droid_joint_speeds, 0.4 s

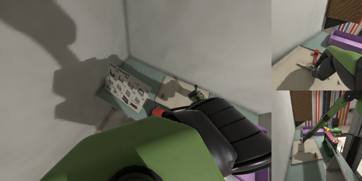R joints -14 42 60 -59 144, 227 -650 38, 28 -27 -92, -65 -76 2, 4, tips 16 33 124, 16 59 125, 7 45 63, -10 42 56. Torso joints 854. Base. Camera 110 -19 828, 42 -13 -90, -29 -96 0

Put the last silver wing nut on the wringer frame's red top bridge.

[-0.47, 0.25, 0.75, -0.21, -0.18, 1.00, 0.002, 0.003, -0.003, 0.000, -0.006, -0.002, 0.000, 0.000, 0.000, 0.000, 0.005, -0.001, 0.000, 0.000, 0.000, 0.000]
